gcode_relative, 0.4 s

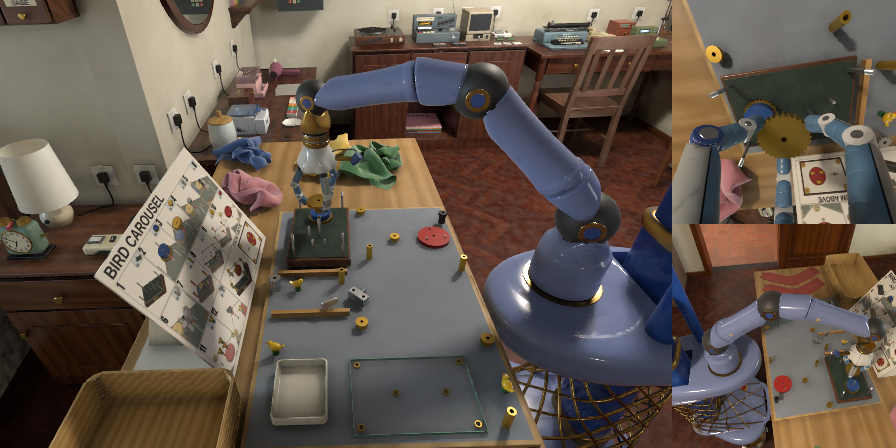R 596 -184 119, 0 -1 -100, 63 78 -1, 52, tips 0 -33 147, 29 17 146, -31 17 147. Base. Camera 554 653 648, 0 -81 -58, -100 1 -3

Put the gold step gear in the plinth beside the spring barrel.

G91 G1 X0.5 Y-1.8 Z-4.8 A0.1 B-0.2 C-0.2 S37.3
